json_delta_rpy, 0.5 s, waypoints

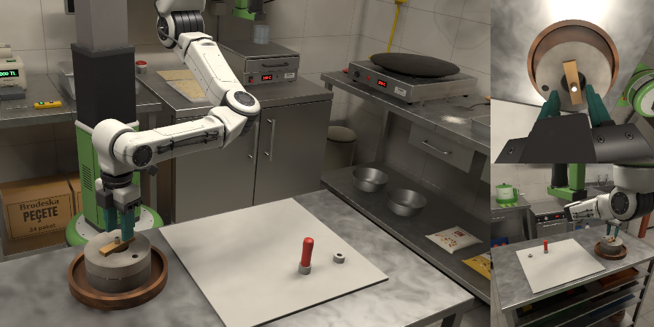R 626 -419 139, 0 0 -100, -99 -13 0, 44. Base. Camera 1466 -945 782, -60 67 -43, 72 69 7

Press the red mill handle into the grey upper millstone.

{"arm": {"position": {"x": 121.8, "y": 151.0, "z": 22.6}, "rotation": {"roll": 0.1, "pitch": 0.1, "yaw": 0.0}, "grip": 0.56}}
